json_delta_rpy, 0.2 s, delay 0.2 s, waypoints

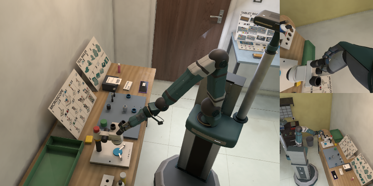R 429 -350 310, 13 -64 -76, 94 -17 30, 22, tips 15 27 124, 23 65 125, 6 65 125. Base. Camera 1155 125 1321, -66 -36 -66, -51 86 4

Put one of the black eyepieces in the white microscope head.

{"arm": {"position": {"x": 0.3, "y": -1.8, "z": -1.3}, "rotation": {"roll": -0.1, "pitch": 0.0, "yaw": -0.1}, "grip": 0.08, "thumb": {"thumb_x": 0.8, "thumb_y": 18.0, "thumb_z": -5.0}, "index": {"index_x": -0.8, "index_y": -8.1, "index_z": -2.4}, "middle": {"middle_x": 0.7, "middle_y": -7.8, "middle_z": -3.5}}}
